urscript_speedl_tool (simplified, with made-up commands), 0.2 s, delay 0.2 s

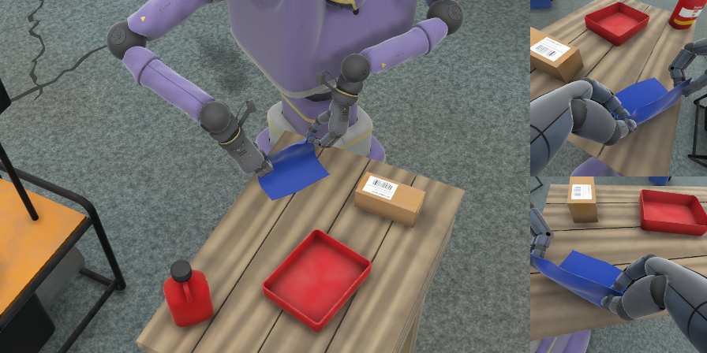R -87 1245 1132, 20 83 51, 46 38 -80, 0, tips 27 31 106, 26 47 105, 7 47 105. L 45 1238 1202, -67 73 13, -26 -40 88, 0, tips 27 -32 105, 26 -46 105, 7 -46 105. Camera 2112, -5 75 66, 100 6 0

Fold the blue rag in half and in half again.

right: speedl(in_tool([-0.009, 0.061, 0.012, 0.09, -0.11, 0.11]), a=5)
right: rq_move(255)
right: set_thumb([0.000, 0.000, 0.000])
right: set_index([0.000, 0.000, 0.000])
right: set_middle([0.000, 0.000, 0.000])
left: speedl(in_tool([-0.019, -0.074, 0.006, -0.09, -0.16, -0.15]), a=5)
left: rq_move(255)
left: set_thumb([0.000, 0.000, 0.000])
left: set_index([0.000, 0.000, 0.000])
left: set_middle([0.000, 0.000, 0.000])
